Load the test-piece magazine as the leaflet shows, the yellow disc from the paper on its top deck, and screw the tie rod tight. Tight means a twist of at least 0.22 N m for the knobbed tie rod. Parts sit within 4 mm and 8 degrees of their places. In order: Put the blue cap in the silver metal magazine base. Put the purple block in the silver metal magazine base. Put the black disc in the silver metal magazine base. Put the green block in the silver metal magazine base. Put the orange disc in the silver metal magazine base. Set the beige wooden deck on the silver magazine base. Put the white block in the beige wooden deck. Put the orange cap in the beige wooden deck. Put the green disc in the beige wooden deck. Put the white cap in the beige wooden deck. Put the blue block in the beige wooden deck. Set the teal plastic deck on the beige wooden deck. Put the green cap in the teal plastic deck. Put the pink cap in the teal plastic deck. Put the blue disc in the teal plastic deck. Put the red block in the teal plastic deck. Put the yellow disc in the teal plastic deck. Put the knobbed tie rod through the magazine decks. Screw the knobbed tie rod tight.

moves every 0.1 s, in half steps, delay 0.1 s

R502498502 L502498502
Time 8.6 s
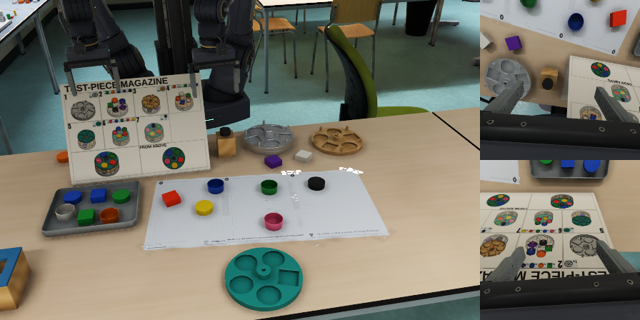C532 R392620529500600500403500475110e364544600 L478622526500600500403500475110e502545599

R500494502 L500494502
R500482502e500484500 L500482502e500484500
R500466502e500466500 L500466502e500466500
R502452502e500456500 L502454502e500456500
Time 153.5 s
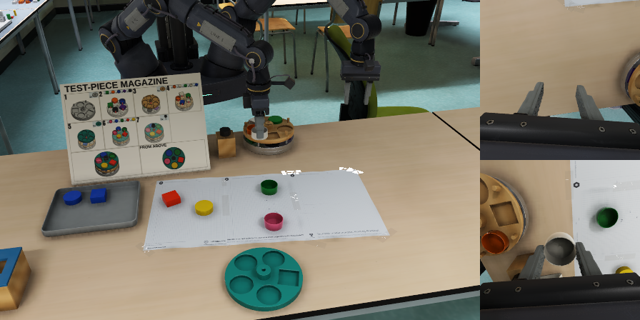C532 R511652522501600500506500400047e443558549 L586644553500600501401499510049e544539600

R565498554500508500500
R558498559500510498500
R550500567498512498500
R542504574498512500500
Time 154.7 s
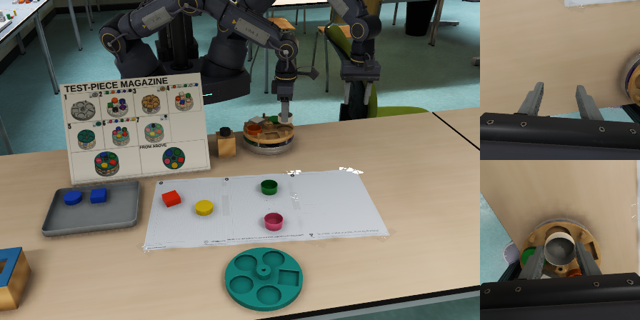C532 R531660560500600500486500401047e462563569 L586644553500600501401499510049e543539600

R497528504
R498514502
R498504502
hold
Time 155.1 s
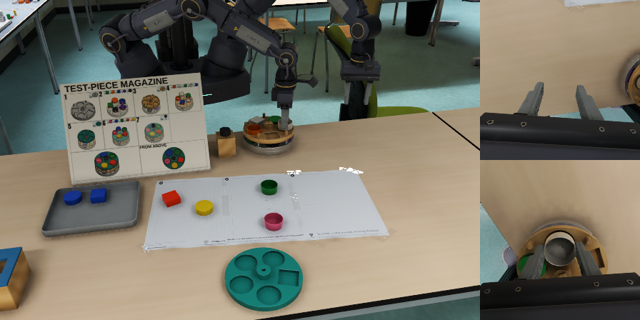C532 R531666560501600500486500401047e464566569 L586644553500600501401499510049e543539600

R498500502
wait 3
R496502501
R496504501e501506494
R498504502
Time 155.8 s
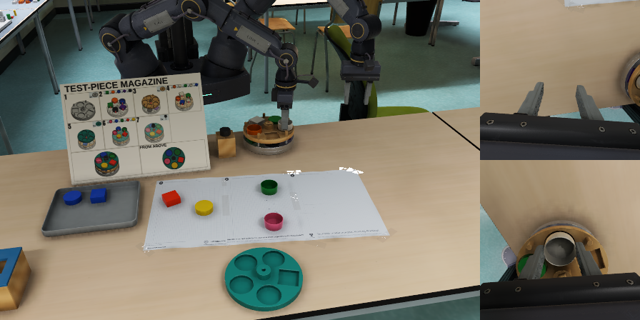C532 R531666560501600500486500401047e464566569 L586644553500600501401499510049e543539600

hold
hold
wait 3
R496498501
hold
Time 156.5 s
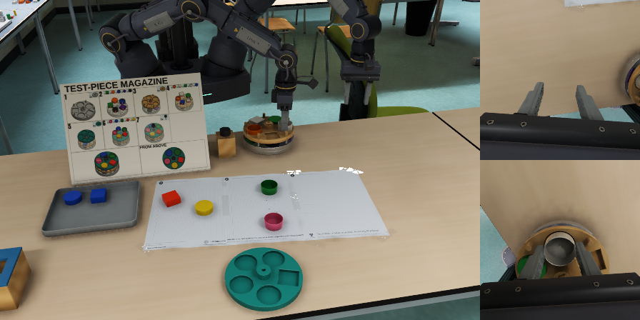C532 R531667560501600500486500401047e464567569 L586644553500600501401499510049e544539600

hold
hold
R500498502
R502500502
hold
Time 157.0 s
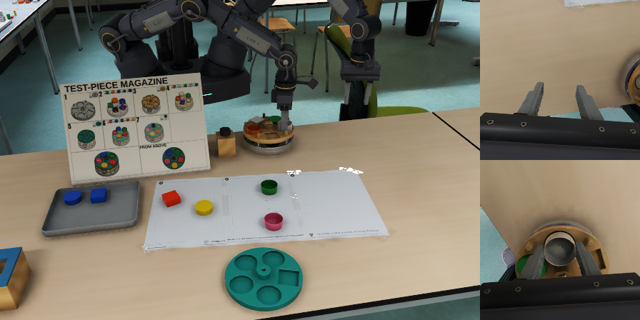C532 R531667560501600500486500401047e464567569 L586644553500600501401499510049e544539600

hold
hold
R498500502
R498504502
R498506502
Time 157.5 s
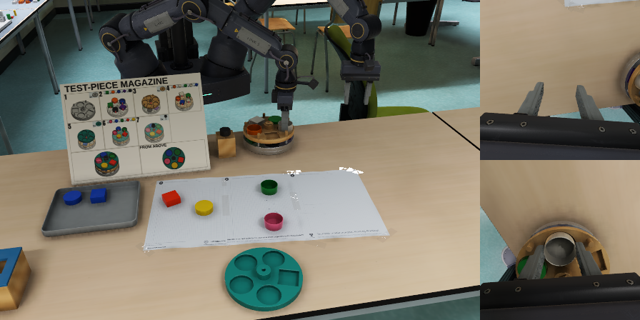C532 R531667561501600500486500401047e464567569 L586644553500600501401499510049e544539600

R498504502
hold
hold
hold
R498498502500502500514
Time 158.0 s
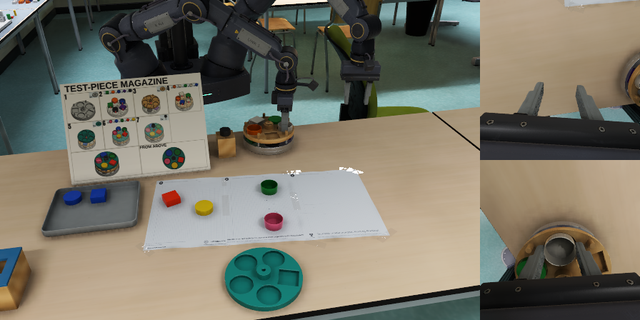C532 R531668561501600500486500401047e464568569 L586644553500600501401499510049e544539600

R498498502500502500508
hold
hold
hold
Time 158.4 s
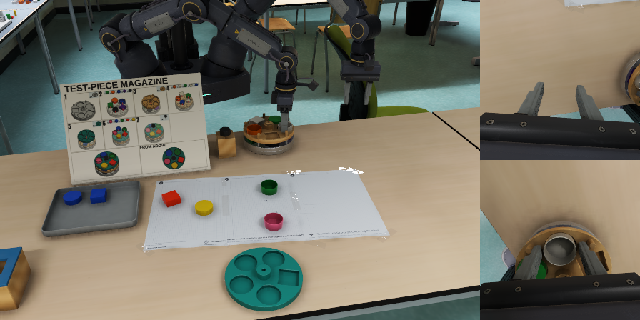C532 R531668561501600500485500401055e464568569 L586644553500600501401499510049e544539600

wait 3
R500492502
R500480502
R500464502
R498448498
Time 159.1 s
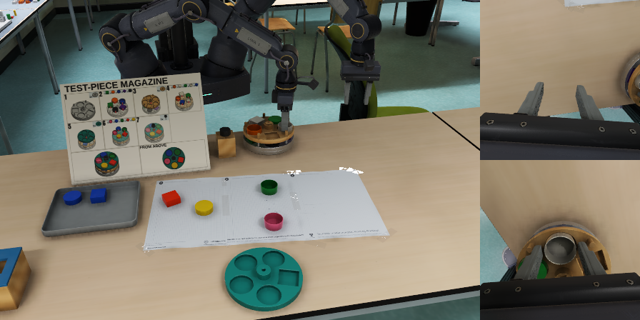C532 R531667561501600500485500401055e464567569 L586644553500600501401499510049e544539600

R496438481500502500500
R494434460500506500500
R489456433500514500500
R485482413500518500500
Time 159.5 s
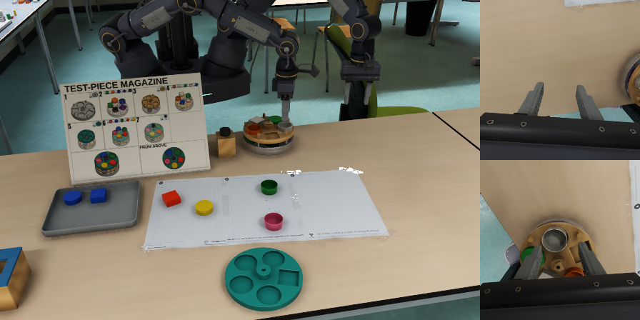C532 R531655556501600500483500401055e461561568 L586644553500600501401499510049e544539600

R475496403500520500500
R464496407500520500500
R448496416498520500500
R437496430498520500500
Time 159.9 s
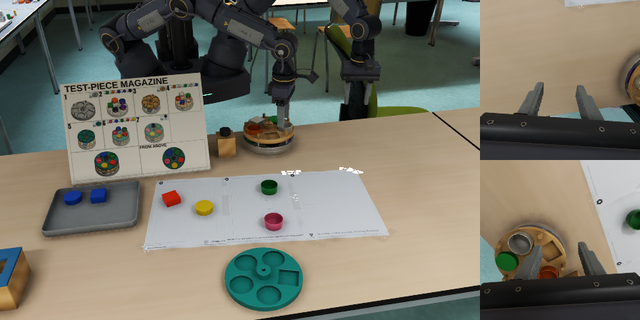C532 R526652536500600500469500405055e457564559 L586644553500600501401499510049e544539600

R425496438498520500500
R420498443500520500500
R417502455500520500500
R414504460500520500503
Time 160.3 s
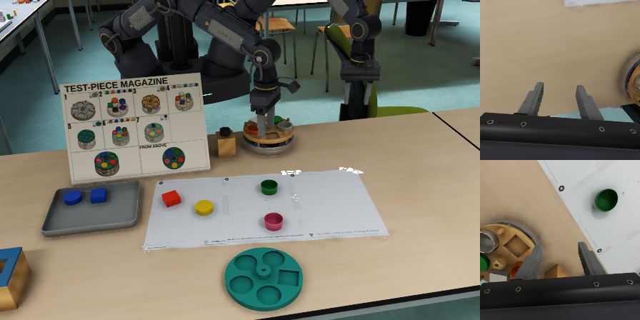C532 R512652522501600499455500411055e447558552 L586644553500600501401499510049e544539600

R408502459500520500500
R411500455500520500500
R411500455500518502500
R411498455500518502503
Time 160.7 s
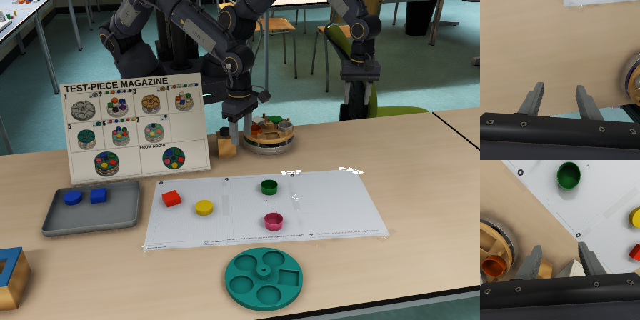C532 R493653513501600499442500418055e436551547 L586644553500600501401499510049e544539600

R412496452500520500495
R416496450500520500500
R416500452500520500500
R413502456500520500500
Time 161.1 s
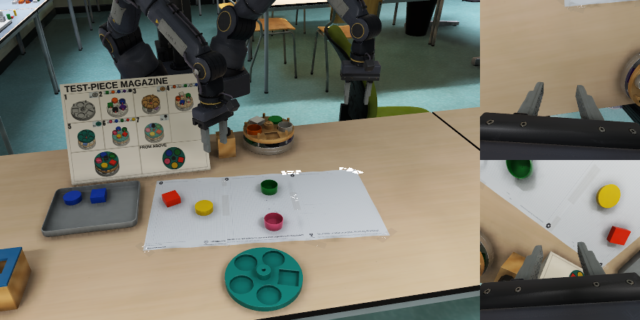C532 R477653503500600499432500426053e425548543 L586644553500600501401499510049e544539600

R408500459500518500500
R408500463500518500500
R405502466500520500500
R407504473500520500500
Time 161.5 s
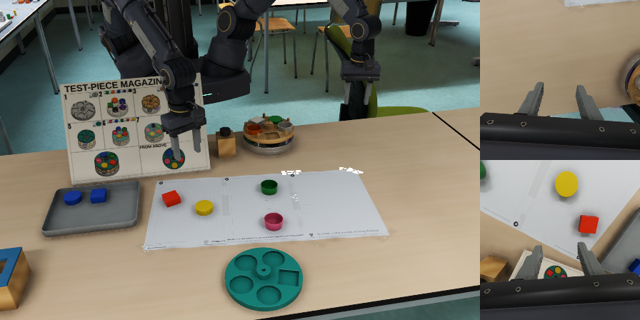C532 R456653492500600499421500438053e415546540 L586644553500600501401499510049e544539600

R403506476500522500500
R402510478500522500500
R398512481500520500500
R399512486500520500500
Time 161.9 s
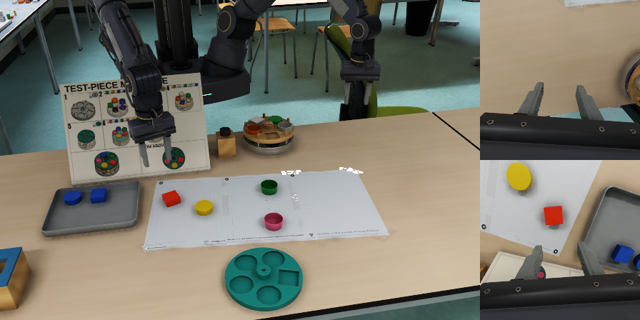C532 R436655487500600499413500451053e405545538 L586644553500600501401499510049e544539600

R402512492500522500500
R407514497500522502500
R408514500500520502500
R412514503500518500500
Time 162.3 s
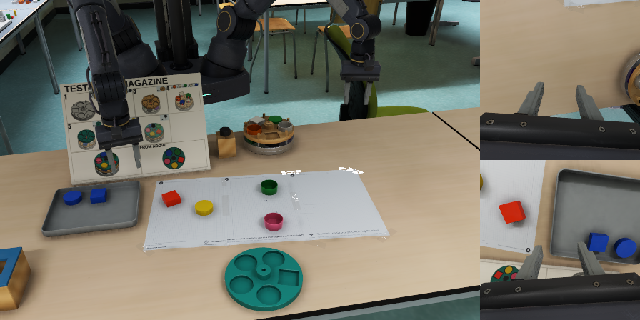C532 R415658484500600499406499466053e395545538 L586644553500600501401499510049e544539600

R409518504498520500500
R418528504500518500500
R446538503500512500500
R471544502
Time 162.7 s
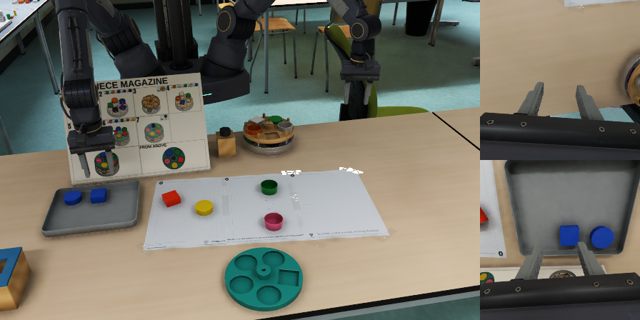C532 R397662484500600499402500479053e386546537 L585644553500600501401499510049e544539600

R489536502
R496522501
R500510502
hold
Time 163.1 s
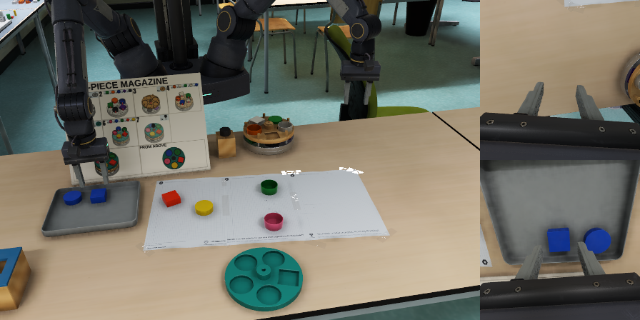C532 R393670484500600499402499481053e385550534 L586644553500600501401500510049e544539600

hold
hold
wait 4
R502508502500502500503
R501518504
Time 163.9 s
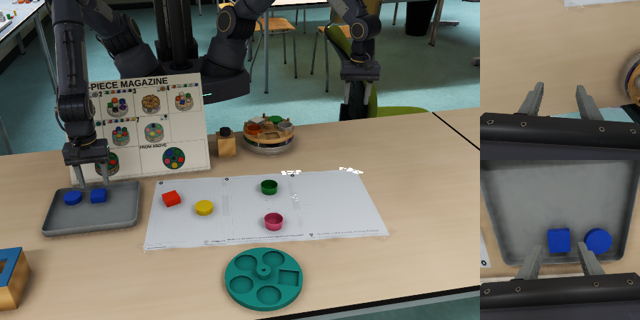C532 R393671484499600499402499481053e385551534 L586644553500600501401500510049e544539600

R499532506
R497540505
R497536504500502500497
R499522504
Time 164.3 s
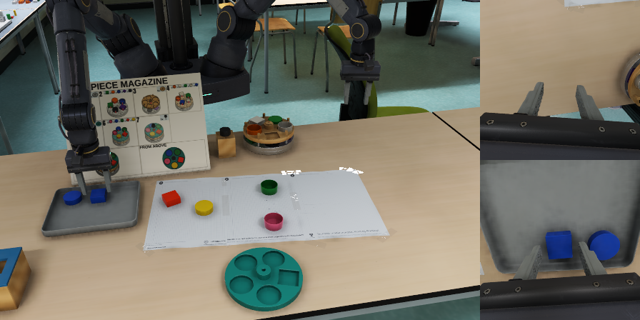C532 R393678485499600500402499482056e386554531 L586644553500600501401500510049e544539600

R500510502
hold
R498500500500500500505
R498498502
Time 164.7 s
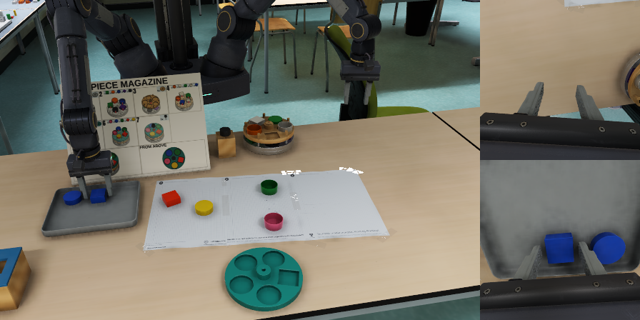C532 R393680485499600500401499483056e386557530 L586644553500600501401500510049e544539600

hold
R500498502498500500495
hold
hold
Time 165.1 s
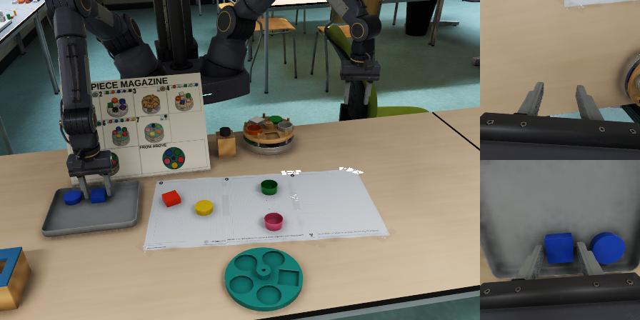C532 R393680485499600499401499483051e386557530 L586644553500600501401500510049e544539600

hold
R498498502500500500495
R498498502500500500495
R500500502500500500495
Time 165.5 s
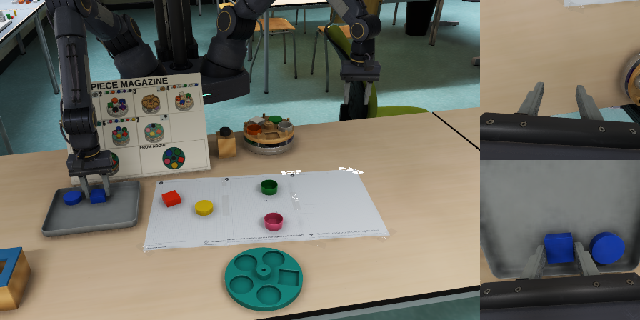C532 R393680485499600499401499483041e386556530 L586644553500600501401500510049e544539600

R500500502500500500495
hold
hold
R500500502500500500495
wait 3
R500494500
R500488500
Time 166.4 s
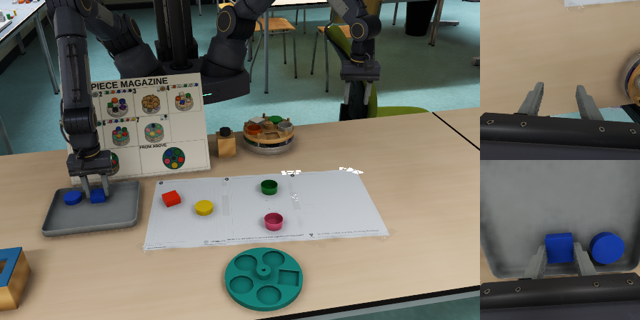C532 R393680485499600499401499483039e386556530 L586644553500600501401500510049e544539600

R500476498
R500464500
R500452500
R500444502
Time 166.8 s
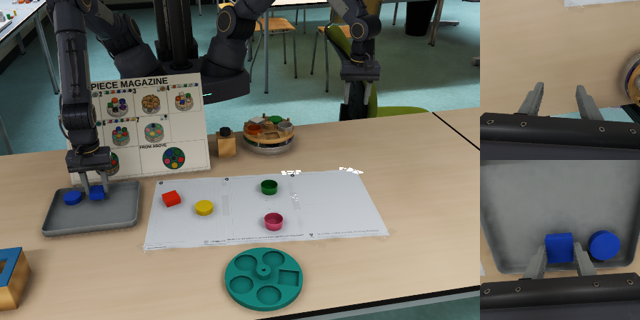C532 R393676485499600499401499483039e386553532 L586644553500600501401500510049e544539600

R505442503
R516442503
R538450502
R559460500
